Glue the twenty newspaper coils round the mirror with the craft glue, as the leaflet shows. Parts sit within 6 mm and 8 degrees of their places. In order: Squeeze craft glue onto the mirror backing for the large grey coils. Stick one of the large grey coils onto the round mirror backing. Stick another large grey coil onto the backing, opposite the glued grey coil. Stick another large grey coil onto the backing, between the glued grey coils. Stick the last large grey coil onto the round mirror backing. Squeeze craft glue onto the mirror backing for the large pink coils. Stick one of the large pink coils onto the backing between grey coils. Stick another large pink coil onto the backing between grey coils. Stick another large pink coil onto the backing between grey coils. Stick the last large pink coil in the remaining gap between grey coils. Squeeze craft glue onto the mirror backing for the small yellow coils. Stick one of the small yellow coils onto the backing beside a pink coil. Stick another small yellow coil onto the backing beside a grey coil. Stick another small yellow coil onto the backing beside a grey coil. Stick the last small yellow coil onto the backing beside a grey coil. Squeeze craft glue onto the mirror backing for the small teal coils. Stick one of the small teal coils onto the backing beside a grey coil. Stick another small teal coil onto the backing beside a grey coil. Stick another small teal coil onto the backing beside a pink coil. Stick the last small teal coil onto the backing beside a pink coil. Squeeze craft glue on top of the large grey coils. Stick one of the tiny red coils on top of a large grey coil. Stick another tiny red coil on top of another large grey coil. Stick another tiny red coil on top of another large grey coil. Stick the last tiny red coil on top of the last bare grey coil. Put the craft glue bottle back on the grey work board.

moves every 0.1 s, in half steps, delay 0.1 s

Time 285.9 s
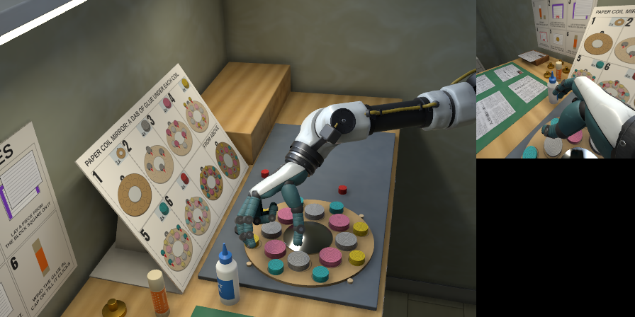C532 R506647418497575434401488491067t515506625i524587625m507588626r490540566l479539559e611603455

R459502501463522497500
R460506498465524497500
R462506494465524495500
R466508489467524496500
R467512485467526496500
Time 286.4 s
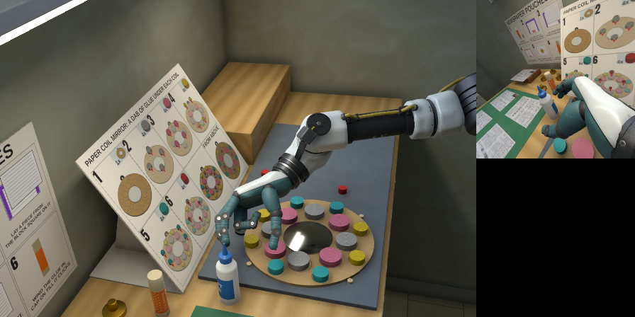C532 R494647417484549415401493514067t515506625i524587625m507588626r490540566l479539559e603606449

R473516481469524497500
R479516477474522496500
R485516471482516497500
R489516466
R491516467
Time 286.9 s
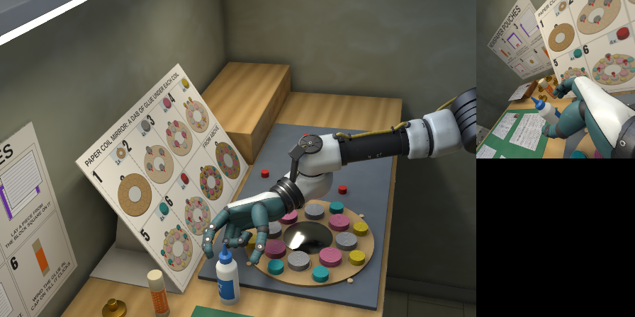C532 R488650413470531410405500531067t515506625i524587625m507588626r490540566l479539559e601609442

R492512471
R494506481
R497502490
hold
hold
